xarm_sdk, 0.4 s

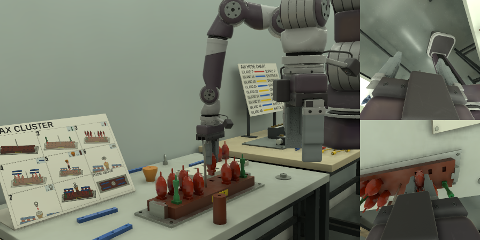R 361 -222 928, -1 -1 -100, -66 -75 1, 24. L 240 409 1093, 1 -1 -100, 0 -100 1, 94. Base. Camera 425 1041 1222, 3 -99 -12, -100 -3 -3
right.set_servo_cartesian([360.7, -221.8, 928.0, 179.4, -0.1, -41.5])
right.set_gripper_position(216)
left.set_servo_cartesian([240.3, 409.3, 1092.7, 179.6, -0.3, 0.0])
left.set_gripper_position(850)
base.move(0.0, 0.0, 0.0)

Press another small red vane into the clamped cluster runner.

right.set_servo_cartesian([361.4, -203.2, 926.3, 179.8, 0.2, -41.5])
right.set_gripper_position(0)
left.set_servo_cartesian([240.2, 409.3, 1092.6, 179.6, -0.4, 0.0])
